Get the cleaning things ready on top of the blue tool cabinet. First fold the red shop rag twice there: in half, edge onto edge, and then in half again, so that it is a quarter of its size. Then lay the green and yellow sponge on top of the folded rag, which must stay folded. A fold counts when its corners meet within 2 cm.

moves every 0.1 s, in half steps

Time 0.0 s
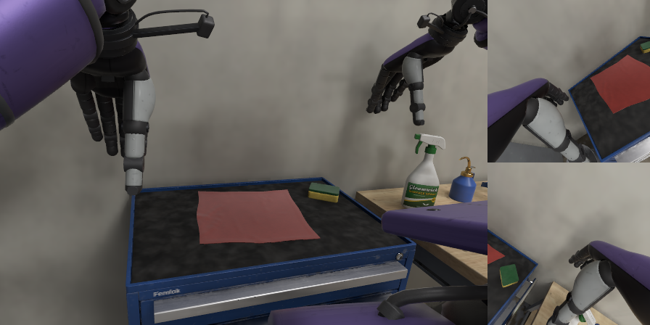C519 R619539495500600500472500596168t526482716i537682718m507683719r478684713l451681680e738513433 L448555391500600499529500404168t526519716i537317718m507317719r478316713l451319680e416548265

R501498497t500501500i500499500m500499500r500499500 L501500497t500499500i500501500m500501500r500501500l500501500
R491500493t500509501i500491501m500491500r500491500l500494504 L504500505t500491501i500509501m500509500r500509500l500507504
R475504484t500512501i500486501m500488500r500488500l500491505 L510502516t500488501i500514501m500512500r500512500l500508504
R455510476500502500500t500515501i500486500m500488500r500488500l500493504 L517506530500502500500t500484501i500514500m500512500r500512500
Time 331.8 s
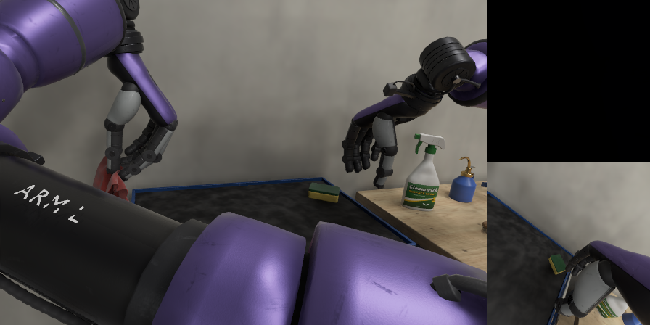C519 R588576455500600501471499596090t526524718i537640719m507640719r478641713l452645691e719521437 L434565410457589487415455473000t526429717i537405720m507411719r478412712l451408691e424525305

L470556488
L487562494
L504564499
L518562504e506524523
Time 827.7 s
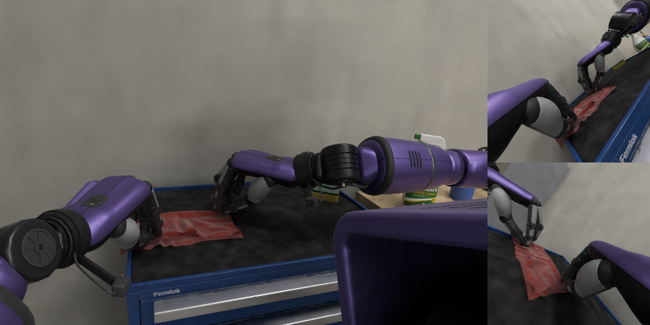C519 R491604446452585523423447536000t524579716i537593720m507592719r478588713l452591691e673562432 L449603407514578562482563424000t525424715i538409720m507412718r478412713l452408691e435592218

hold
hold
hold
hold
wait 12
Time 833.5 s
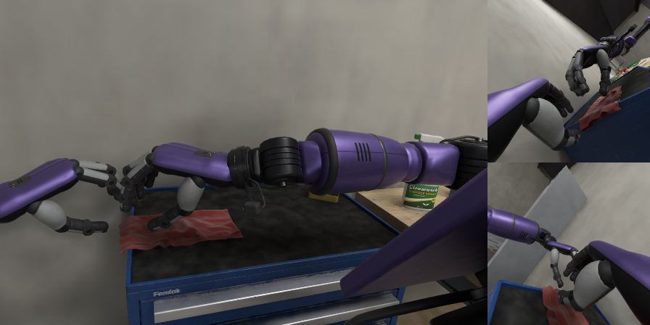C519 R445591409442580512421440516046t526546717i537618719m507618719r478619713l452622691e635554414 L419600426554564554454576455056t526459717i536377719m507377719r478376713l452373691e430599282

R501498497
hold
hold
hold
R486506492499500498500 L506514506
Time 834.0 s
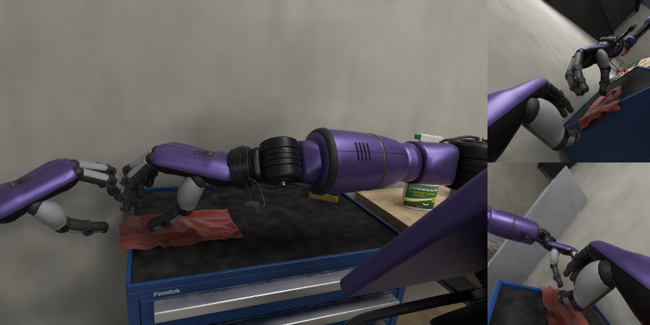C519 R445591409441580512421440516046t526546717i537618719m507618719r478619713l452622691e635554414 L419601426554564554454577455056t526459717i536377719m507377719r478376713l452373691e430599282

R472516487 L512528517
R469522486501500497500 L527538528
R479522490 L540532532e518516543
R492516495 L544518528e515512535
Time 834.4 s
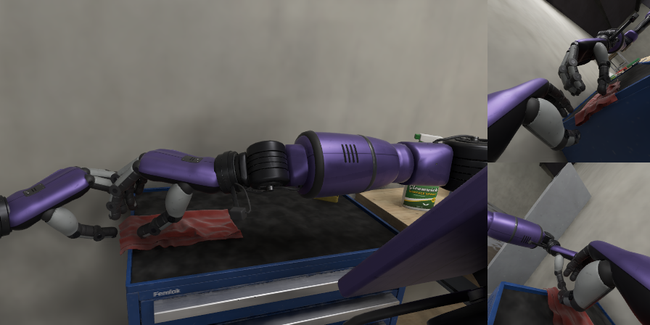C519 R439595407444582512420442516046t526546717i537618719m507618719r478619713l452622691e629553409 L424608432555564553454577455056t526459717i536377719m507377719r478376713l452373691e433603286

R498514494 L537504519
R498514494 L521496505
R499512496 L512492498
R501510497 L505486492
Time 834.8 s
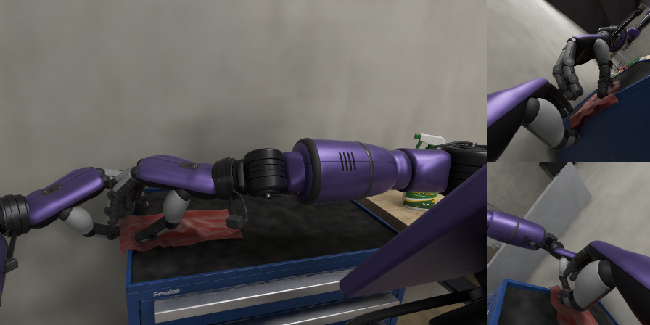C519 R438598406443581512420442516046t526546717i537618719m507618719r478619713l452622691e628556408 L429608435554565553454576455056t526459717i536377719m507377719r478376713l452373691e433604285

L502484489
R501502497 L502482489
Rt500498501 L502482489
L504482488
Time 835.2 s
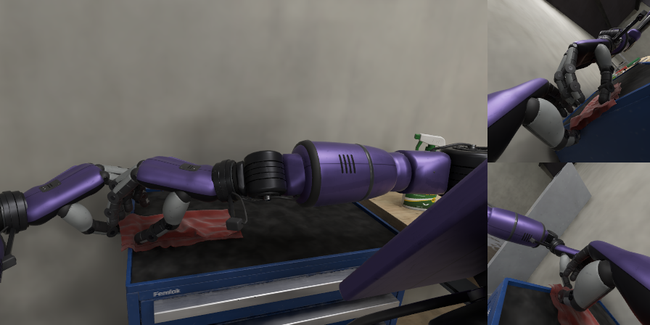C519 R438599406443581512421441516045t526547717i537618719m507618719r478619713l452622691e628557408 L429605433554565554454576455056t526459717i536377719m507377719r478376713l452373691e433604283

L504484488
L502486489
Rt500497500 L503488490
Rl499500500 Li501500500
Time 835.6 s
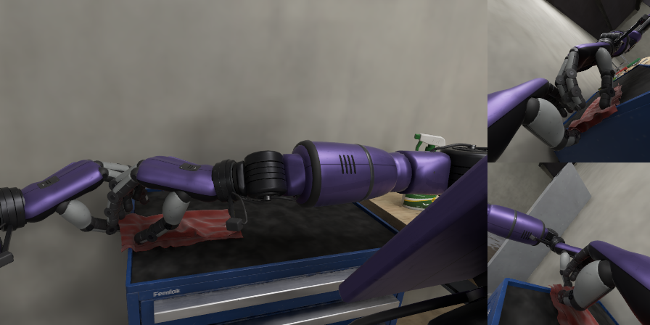C519 R438599406442581513421441516045t526546718i537618719m507618719r478619713l453622691e628558408 L430603431554565554454576454056t526459717i536377719m507377719r478376713l452373691e432603281

Rt501497500 L502494495
hold
hold
R508494497t500503500i500496500m500496500r499495500l499496500
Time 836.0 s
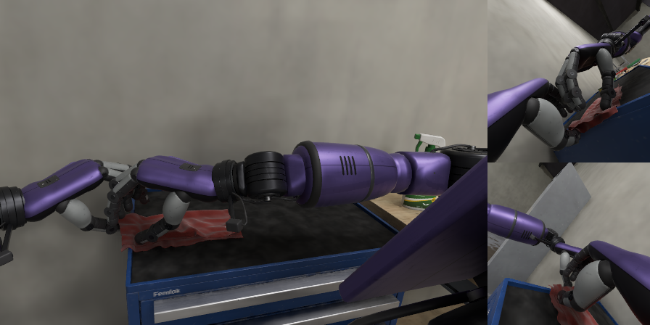C519 R438599406442580513421441516047t526545717i537618719m507618719r478619713l453622691e628558408 L430602431555565553454576454056t526459717i537377719m507377719r478376713l452373691e432603282

R516484496t500504500i500495500m500495500r500495500l499495500
R525476499t500505500i500495500m500495500r500495500l500495500
R534476500t500504500i500495500m500495500r500494500l500495500e523490522
R546476504497500499500t500504500i500495500m500495500l500495500
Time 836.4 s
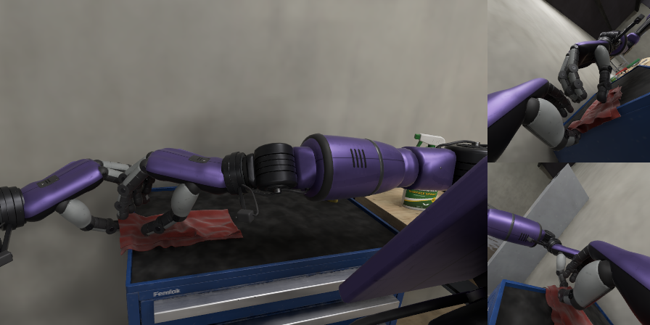C519 R444593407442580513421441516035t527550718i537611719m507612719r478611713l452615691e633557411 L430602431554564554454577455056t526459717i537377719m507377719r478376713l452373691e432603281

R557478509t499504500i500495500m500495500r500494500l500495500
R563484515499502496500t499504500i500495500m500495500r500494500l500495500
R564498519498502494500t500504500i500495500m500495500r500494500l500495500
R559506523497502492500t500504500i500495500m500495500r500494500l500495500
